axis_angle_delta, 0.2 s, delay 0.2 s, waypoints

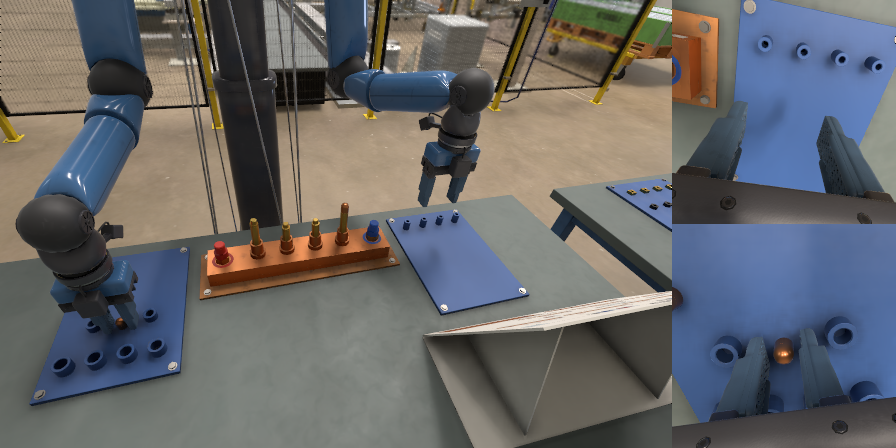R 507 -267 15, 0 0 -100, -1 100 0, 28. L 408 367 124, 1 0 -100, -1 100 0, 60. Base. Camera 912 -15 539, -72 22 -65, 25 97 5

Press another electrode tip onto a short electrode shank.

right position: 0.0 0.0 0.0; rotation: 0.26 -0.86 0.45 0.2; gripper: 0.6
left position: 0.0 0.0 0.0; rotation: 0.25 0.96 0.14 0.3
